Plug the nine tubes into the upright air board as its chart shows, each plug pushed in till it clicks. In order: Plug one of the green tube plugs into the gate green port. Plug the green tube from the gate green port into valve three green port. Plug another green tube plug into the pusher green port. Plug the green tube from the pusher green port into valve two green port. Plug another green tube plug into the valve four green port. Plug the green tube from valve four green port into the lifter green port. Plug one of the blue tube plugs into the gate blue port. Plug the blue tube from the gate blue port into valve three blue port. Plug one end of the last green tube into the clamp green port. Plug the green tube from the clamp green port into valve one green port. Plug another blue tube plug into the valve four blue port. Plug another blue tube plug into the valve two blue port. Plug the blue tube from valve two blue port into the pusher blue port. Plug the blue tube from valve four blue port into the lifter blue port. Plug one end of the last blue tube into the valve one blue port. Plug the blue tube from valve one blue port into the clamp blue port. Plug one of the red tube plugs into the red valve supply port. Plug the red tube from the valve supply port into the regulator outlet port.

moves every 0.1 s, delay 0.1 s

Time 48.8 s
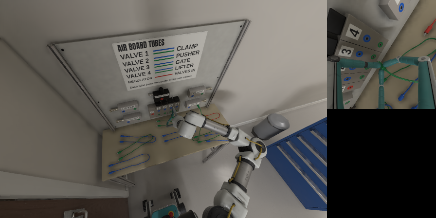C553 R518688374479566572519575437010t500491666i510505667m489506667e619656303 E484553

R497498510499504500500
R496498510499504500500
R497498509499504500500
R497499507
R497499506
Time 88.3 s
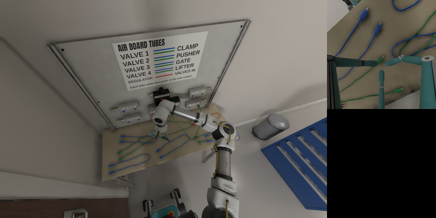C553 R499710341500600500433500574023t500482667i515509668m485509667e585649321 E484553

R508490480496515497500
R511486473495520496500t500505500m504497500
R513485470494523496500t500503498i497498498m503498498
R513486472493523496500t500501500i499500500m501499500e509495496
R513486475492523496500e510495496
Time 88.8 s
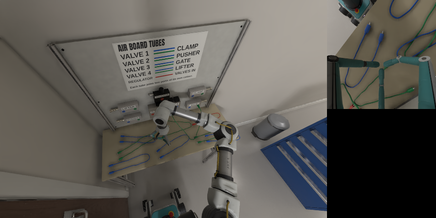C553 R503706332503600494452507587012t500488667i511506667m489506667e586648320 E484553

R510487483492523497500
R507489492491523497500
R504491501491523498500
R502491507492523498500
R502491510492523499500
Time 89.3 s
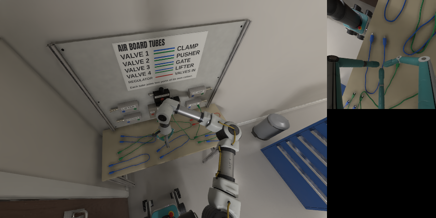C553 R507702327503598481483519597012t500487668i511506667m489506668e589646319 E484553

R502491510492524500500
R502492509492524500500
R503491507492523501500
R503491505492523501500
R504490503492523502500
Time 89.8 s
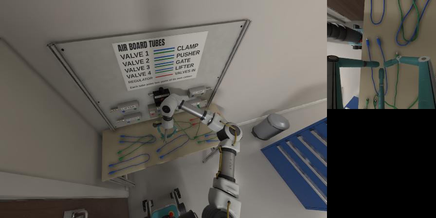C553 R507698331495595470515531594012t500487668i511506667m489506668e591648319 E484553

R504490501493523502500e518502492
R505490500493523503500
R505490499493523503500
R506490498493523504500
R506490497493523505500
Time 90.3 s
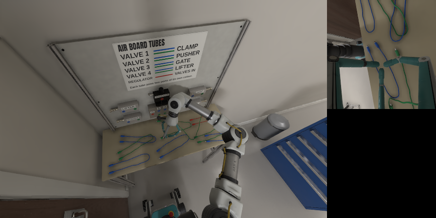C553 R508695331480591464543541580012t500487668i511506667m489506668e597649316 E484553

R506489496493523505500
R506489495494523505500
R505492497494522505500
R502501504496519505500
R498513514497515504500
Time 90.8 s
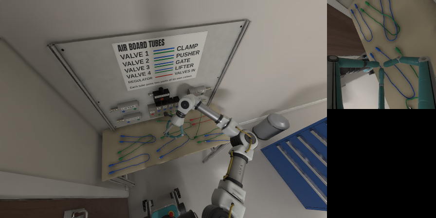C553 R509691331462586465563551559012t500487668i511506667m489506668e608651310 E484553

R493527527
R489536535499504501500e486513510
R490530528
R494517516
R498505505
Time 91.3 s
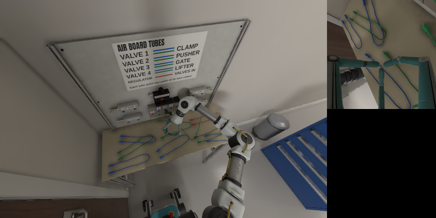C554 R506701341457584467567555551012t500487668i511506667m489506668e607656310 E484553

hold
hold
hold
R494511497500504500500
R488522495500507500500
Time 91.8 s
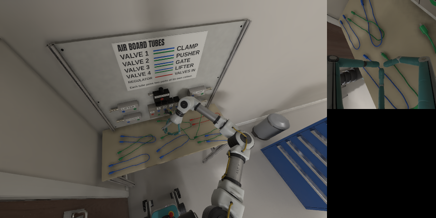C554 R506702342457584467567554551012t500487668i511506667m489506668e607656311 E484553

R483533494500509500500
R483533494500509500500
R487524495
R493512496
hold
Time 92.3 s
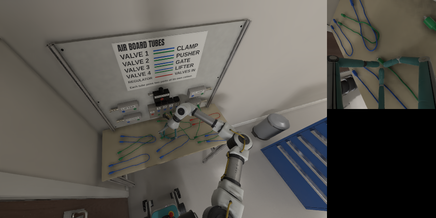C554 R500714340454584472572554543012t500487668i511506667m489506668e607661310 E484553

hold
hold
R498500499t500498500i502501500m498501500
R497502498t500495500i505503500m495503500
R496504498
R495506497
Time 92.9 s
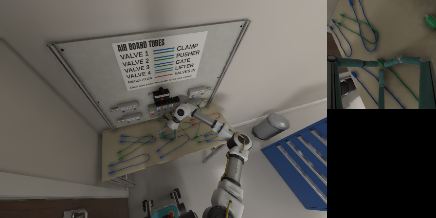C553 R500715340453584472572554543019t500484668i514508667m486508668e607661311 E484553

R494507497
R494508497
hold
hold
hold
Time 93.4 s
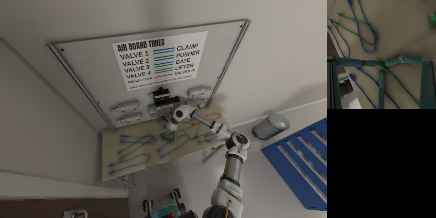C553 R498718340453584472572554543023t500482668i515509667m485509667e606663311 E484553

R498501498t500503499i498499500m502499500
Rt500505499i496498500m504498500
Rt500505500i496498501
R499501499t500505501i496498501m504498501
Rt500500501i496498501m504498501
Rt500501500i499500500m501500500
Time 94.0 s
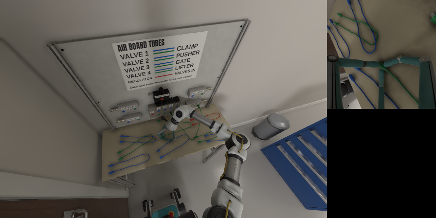C553 R497718340453584472572554543014t500487668i512507668m488506667e606663311 E484553

Rt500504497i496498497m504498497
hold
hold
Rm505498497
Rt500502500i495498497m506498497
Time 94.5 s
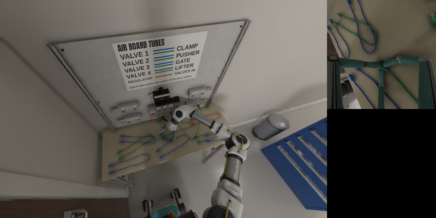C553 R497718340453584472572554543011t500490665i511506667m489505667e606663311 E484553

hold
Ri494498496m506498496
hold
Rt500502500i493497496m508498496
R500500498i492497495m508497495
Rt500503499i491497495m509497495
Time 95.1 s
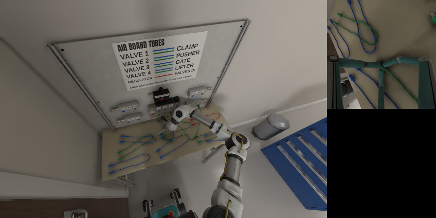C553 R497718340453584472572554543011t500490665i511505667m489505667e606663311 E484553

Rt500504499i490497494m510496494
R500500499
hold
hold
R500495499
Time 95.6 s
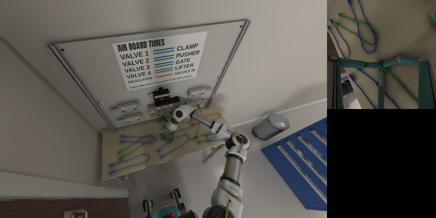C553 R497718340453584472572554543009t500491665i511505667m489505667e606663311 E484553

R500489499t500502501i489497494m511497494
R500480498e501491500
R500473496500501500500t500501500m512498493e502488499
R501466491
R502460486500503500500
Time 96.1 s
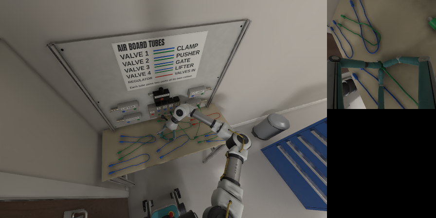C554 R498714339453584472572554543009t500492666i511505667m489505667e606660311 E484553

R502453480500507501500i489498494
R500447477499511502500
R498442478499516502500
R495439480498520503500t500500501e515478488
R494438482499522503500m512499493e515476487
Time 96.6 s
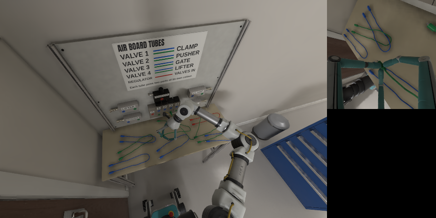C553 R498695333449583477576556534009t500492665i511505667m489505667e611654308 E484553

R493437482499523504500e513474487
R493437482499523504500
R493437483499523504500
R493437483499523504500
R493437483500523504500t500499500
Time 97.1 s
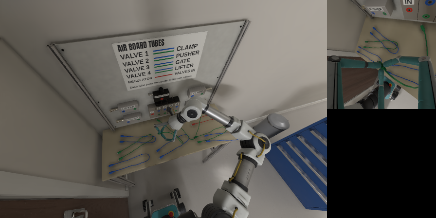C553 R495669328440580494580560508009t500492666i511505667m489505667e616643304 E484553

R493436482500523504500
R493437482500523503500t500499501e496464492
R493437483500523503500i488499494
R493440484501522503500
R494456488501516502500
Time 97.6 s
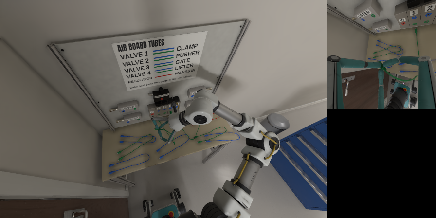C553 R492644323438577515575564482010t500491667i511505667m489505666e614629301 E484553

hold
R498491497
hold
hold
hold
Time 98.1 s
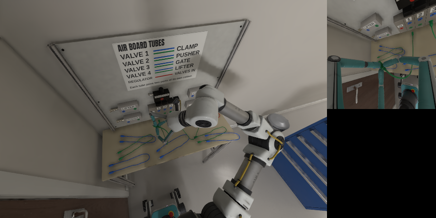C553 R491633321439576524571565472010t500491667i511505667m489505666e612622300 E484553

hold
hold
hold
hold
hold
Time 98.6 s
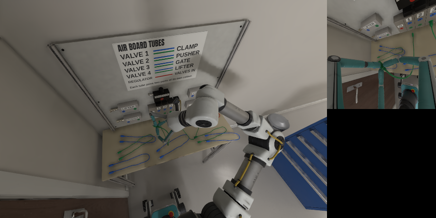C553 R491633321439576524571565472010t500491667i511505667m489505666e612622300 E484553

hold
hold
hold
R500499484
R501499469m512499494
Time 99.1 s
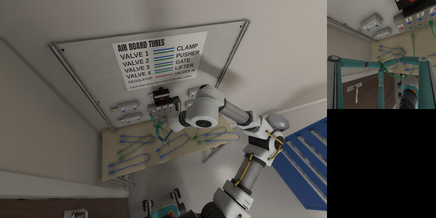C553 R491633321439576524571565472010t500491667i511505667m489505666e612622300 E484553

R502499457
R502498453
R502499453e508494490
R501499456e507493490
R501499467
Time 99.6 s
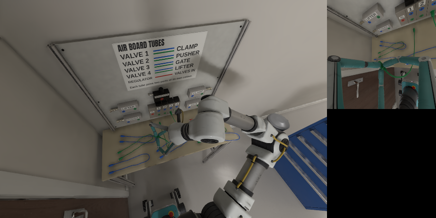C553 R492633306439576524570565472010t500491667i511505667m489505666e613620297 E484553

hold
hold
hold
hold
Ri488499494
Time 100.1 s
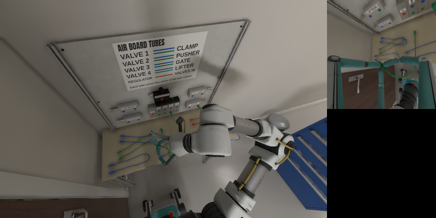C553 R493632298439576524570565472010t500491667i511505667m489505666e614617295 E484553

hold
hold
hold
hold
hold
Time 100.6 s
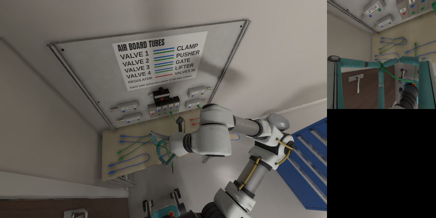C553 R493632298439576524571565472010t500491667i511505667m489505666e614617296 E484553

hold
hold
hold
R490513510501507501500t500501499
R481528521501514502500
R474540531502520503500
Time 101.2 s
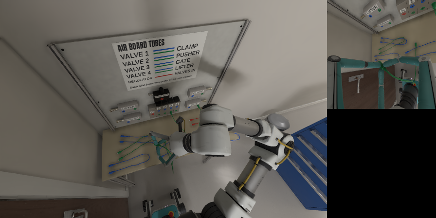C553 R492633299439576525570566471010t500491667i511505667m489506666e614617296 E484553

R472544534502522503500
R472544534503522503500
R472544534503522503500e473490514
R471544535503522503500
R472544535503523503500
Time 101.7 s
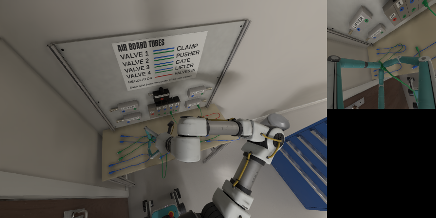C553 R482651314447573543556569454010t500491666i511506667m489506666e605615301 E484553

R472545535503523502500
R472545535504523502500
R471545535504523502500
R471544535504523502500e439499520
R472543535504522502500t500500501
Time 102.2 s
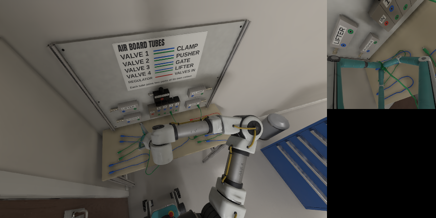C553 R472670331461569561537572442010t500491666i511506667m489506666e584611310 E484553

R474540535504520501500
R478533535503515501500
R482524536502510500500
R486517536
R488511534e492514507
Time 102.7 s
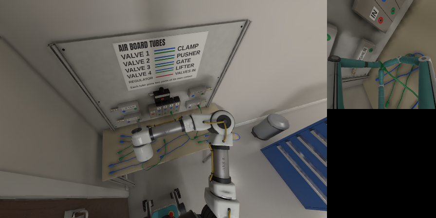C553 R463685346478566572520575437010t500491667i511506667m489506666e563614316 E484553

R492506524e497508504
hold
hold
hold
hold
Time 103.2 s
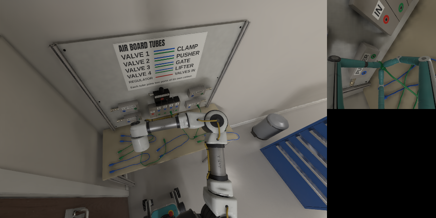C553 R460689357479566572519575437010t500491667i511506667m489506666e560618319 E484553

hold
Rt500500499
R499498501500501501500
R497498505500502501500
R496498509499503500500
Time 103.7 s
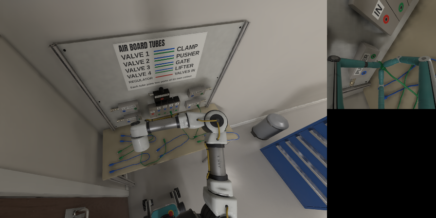C553 R460689357479566572519575437010t500491666i511506667m489506666e560618319 E484553

R495497511499503500500
R496497510499503500500
R497498509
R497498506
R497498505t500500501
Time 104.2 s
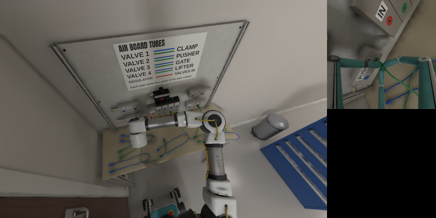C553 R459689362481567572516575435010t500491666i511506667m489506666e558619319 E484553

R498499503504500501500
R498499502510500502500
R499499502513500503500t500505496i491495495m509495495
hold
hold
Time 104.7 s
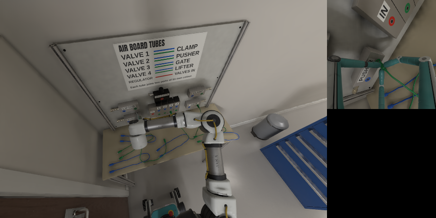C553 R458689364480561577515580441010t500492666i511507666m489506666e557620320 E484553

Rm509496496
Rt500501500
hold
Ri490497496
Rt500501499m509497496
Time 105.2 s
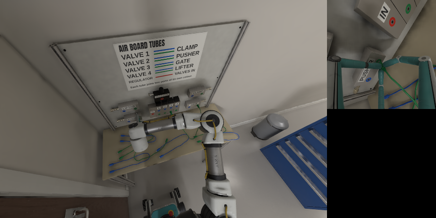C553 R458688364480557580513582445008t500494664i511505666m489505666e557620320 E484553

hold
R499499501504500500500
R499499501509500502500t500501500e495499501
R499499502514500503500
R499498502516500504500
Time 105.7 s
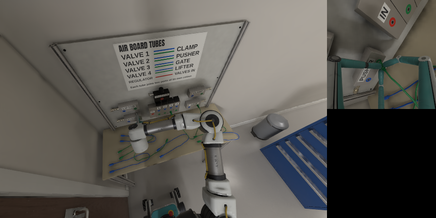C553 R458688364479554582513584448008t500494664i511505666m489505666e556620320 E484553

R499498503517500504500
R498499503517500504500m510497495
R498499503514500503500
Ri490498495
R499498502
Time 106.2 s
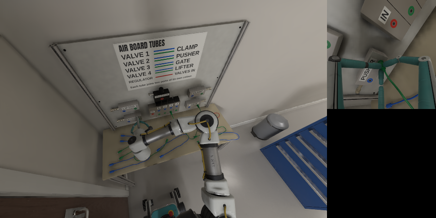C553 R457687366476534591508594467008t500494664i511505666m489505666e551621320 E484553

hold
hold
R499498503
R499498504500501500500
hold
